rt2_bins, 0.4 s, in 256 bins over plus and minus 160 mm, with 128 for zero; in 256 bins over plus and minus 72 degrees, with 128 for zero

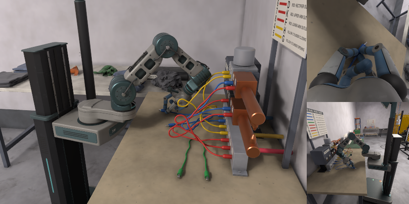R 352 264 23, -64 5 -77, 7 100 1, 3, tips 0 -11 159, 21 0 156, 0 11 157, 23 0 98. Base. Camera 758 -962 601, -35 86 -38, 93 36 -2

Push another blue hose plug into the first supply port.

0 128 129 144 128 127 126 255 128 128 128 128 128 128 128 128 128 128 128 128 128 128 128
